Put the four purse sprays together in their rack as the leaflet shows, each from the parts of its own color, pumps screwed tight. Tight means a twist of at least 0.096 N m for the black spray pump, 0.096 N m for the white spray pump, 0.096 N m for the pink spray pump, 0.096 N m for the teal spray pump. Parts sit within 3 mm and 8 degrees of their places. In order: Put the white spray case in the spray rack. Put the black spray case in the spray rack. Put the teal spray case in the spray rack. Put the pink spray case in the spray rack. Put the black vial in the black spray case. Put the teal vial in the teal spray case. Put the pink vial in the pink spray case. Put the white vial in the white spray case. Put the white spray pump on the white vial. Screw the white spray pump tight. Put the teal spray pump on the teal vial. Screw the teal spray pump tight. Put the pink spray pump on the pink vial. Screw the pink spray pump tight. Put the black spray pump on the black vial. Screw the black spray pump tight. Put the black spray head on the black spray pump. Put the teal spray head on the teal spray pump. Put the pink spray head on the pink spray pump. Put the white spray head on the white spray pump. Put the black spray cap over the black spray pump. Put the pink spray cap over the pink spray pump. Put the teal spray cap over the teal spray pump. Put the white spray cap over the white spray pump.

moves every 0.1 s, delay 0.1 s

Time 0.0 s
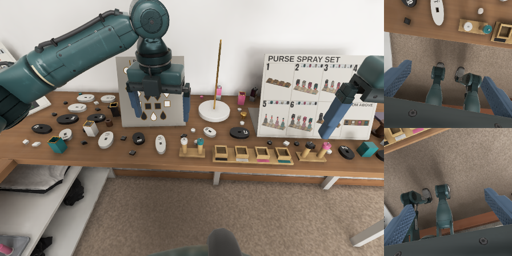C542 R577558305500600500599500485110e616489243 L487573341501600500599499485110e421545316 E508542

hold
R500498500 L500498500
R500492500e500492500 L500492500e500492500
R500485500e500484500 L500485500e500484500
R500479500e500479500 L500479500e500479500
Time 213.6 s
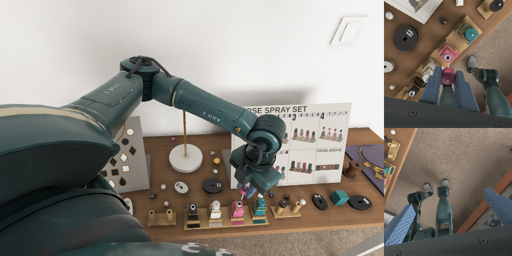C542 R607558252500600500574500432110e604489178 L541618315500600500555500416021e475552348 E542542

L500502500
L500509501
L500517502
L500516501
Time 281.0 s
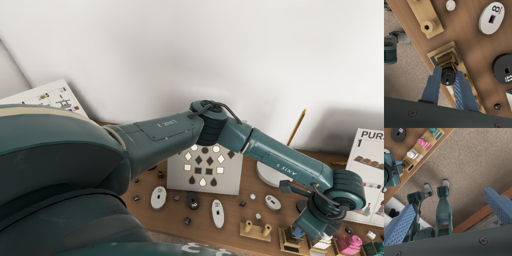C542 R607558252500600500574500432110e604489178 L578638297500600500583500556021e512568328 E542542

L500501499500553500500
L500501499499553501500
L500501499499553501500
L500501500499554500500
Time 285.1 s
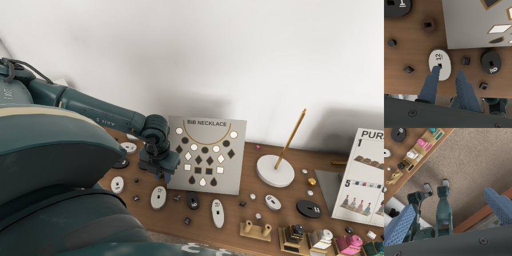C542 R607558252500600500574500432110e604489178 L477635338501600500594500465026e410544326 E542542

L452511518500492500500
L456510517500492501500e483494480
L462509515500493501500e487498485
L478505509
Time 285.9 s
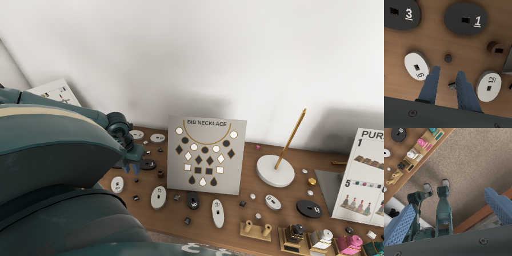C542 R607558252500600500574500432110e604489178 L452641348500600500598500478026e401540316 E542542

L501529502
L500532503
L500528502
L500519500
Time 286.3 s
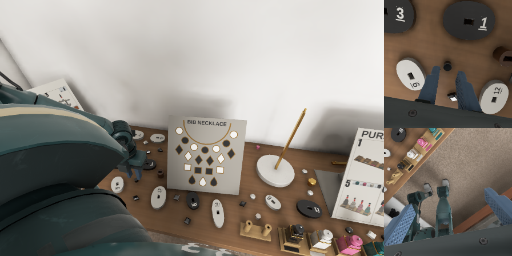C542 R607558252500600500574500432110e604489178 L453652349500600500598500479026e408544324 E542542

L500509500
hold
L500501500
L500500500500500500474
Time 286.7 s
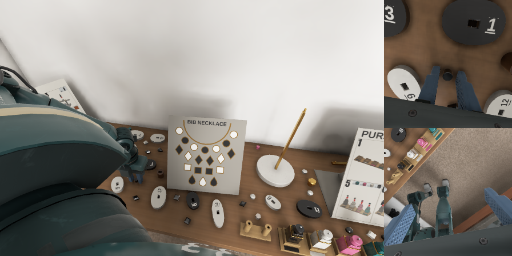C542 R607558252500600500574500432110e604489178 L453656349500600500598500479026e409545325 E542542

hold
hold
hold
hold
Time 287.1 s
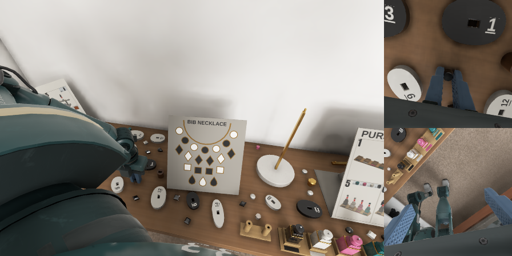C542 R607558252500600500574500432110e604489178 L453656349500600500598500479014e409545325 E542542

hold
L500484500
L501467500
L503456499500501500500
L507454498500502500500
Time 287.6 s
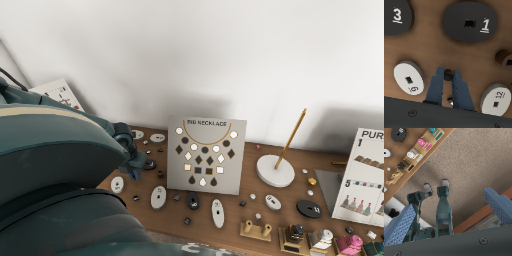C542 R607558252500600500574500432110e604489178 L453649349500600500598500479014e406542321 E542542

L523464491500503500500
L538478485500505500500
L547488482500506501500
L549493481500506500500
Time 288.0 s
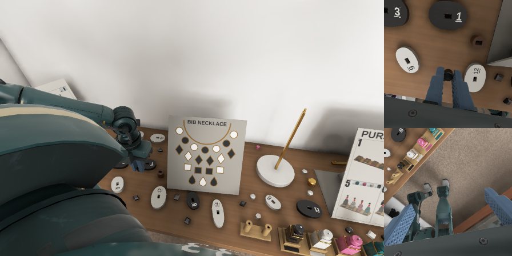C542 R607558252500600500574500432110e604489178 L462634345500600500597500474014e403540318 E542542

L549496480500506500500
L549497480500505500500
L549498480500505499500e540511532
L549499480499506499500e546509531
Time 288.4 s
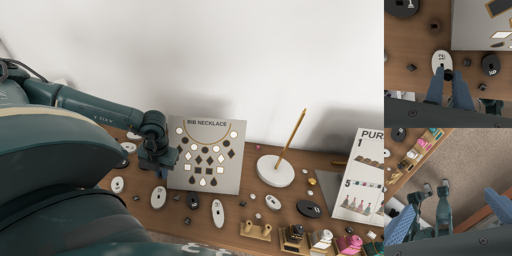C542 R607558252500600500574500432110e604488178 L483631336499600501594501466014e415546331 E542542

L548498481500506500500e548510528
L549499480500506500500e552511525
L548499481500506499500e554508520
L549498481500505499500e554507516
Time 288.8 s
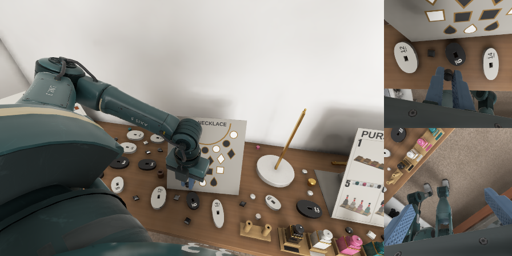C542 R607558252500600500574500432110e604489178 L505631327500600500591501458014e436550343 E542542

L549497481500505500500
L549497480500506500500
L548497480500506499500
L548497481500506499500
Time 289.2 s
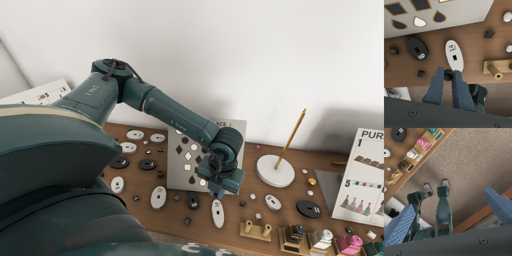C542 R607558252500600500574500432110e604488178 L526630318499600501587501451014e461554349 E542542

L549496481500506500500
L549495480500505500500
L548495481500505499500
L549495481500506499500
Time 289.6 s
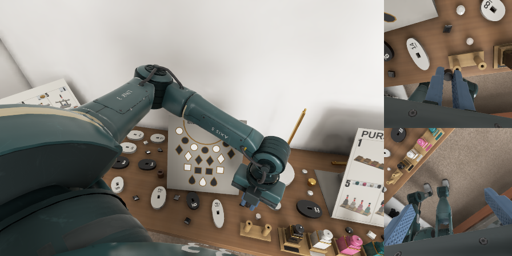C542 R607558252500600500574500432110e604488178 L550628308499600500582501443014e489556344 E542542

L549495481500506499500
L548495481500506499500
L543495482500505500500
L537495485500504500500
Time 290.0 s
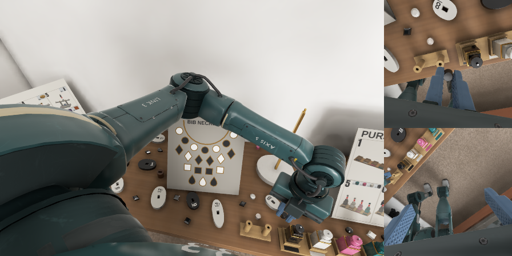C542 R607558252500600500574500432110e604488178 L568626301500600500577500436014e504557337 E542542

L522497491
L507499498500501499500
hold
hold
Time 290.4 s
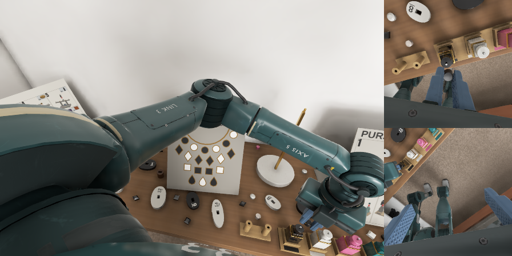C542 R607558252500600500574500432110e604489178 L579625296500600500575500433014e513557331 E542542

L499509501
L498517501
L498516501
L499511501
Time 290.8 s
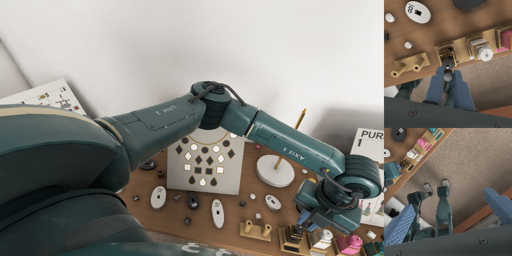C542 R607558252500600500574500432110e604489178 L578628297500600500575500433014e513559331 E542542

L500508500
L500507500
L500508500
L500509500
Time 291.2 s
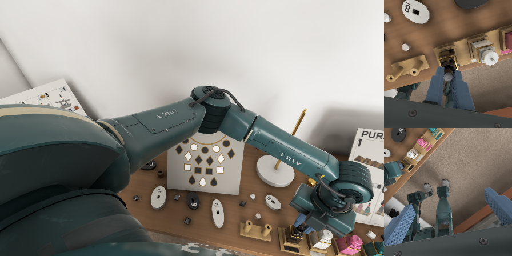C542 R607558252500600500574500432110e604489178 L578632297500600500574500433014e513561330 E542542

hold
hold
hold
L499500501
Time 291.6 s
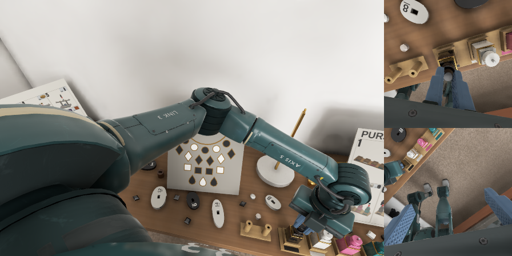C542 R607558252500600500574500432110e604489178 L578633297500600500574500433014e513561330 E542542

L499495500
L500494500
hold
hold
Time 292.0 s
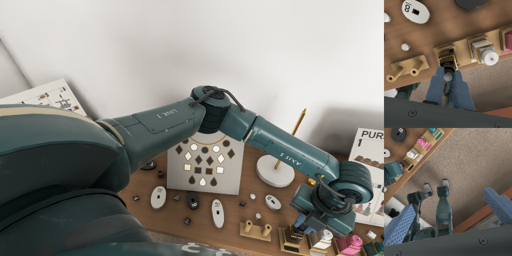C542 R607558252500600500574500432110e604489178 L578632297500600500575500433014e513560331 E542542

hold
L500503500
L500506500
hold
L500501500500500500516
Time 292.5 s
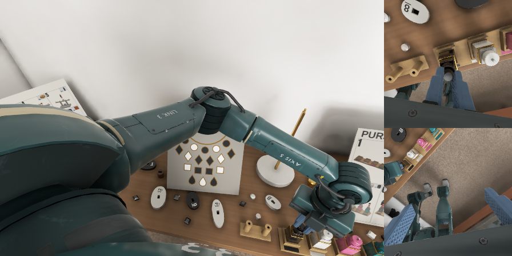C542 R607558252500600500574500432110e604489178 L578633297500600500575500433014e513561330 E542542

hold
hold
hold
hold
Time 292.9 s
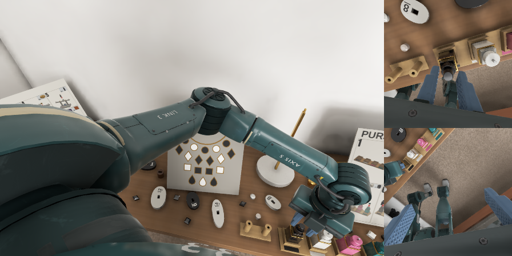C542 R607558252500600500574500432110e604489178 L578633297500600500574500433030e513561330 E542542

hold
L500487501
L497474501501499500496
L482469505501496500500
L466471511501494501500
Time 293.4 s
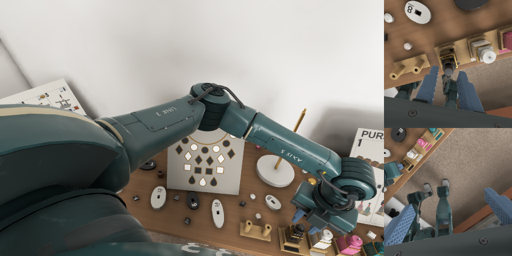C542 R607558252500600500574500432110e604489178 L578628297500600500575500434027e512558331 E542542

L456477516501493501500
L450485517501493501500
L448490518501493502500
L448491519501493502500
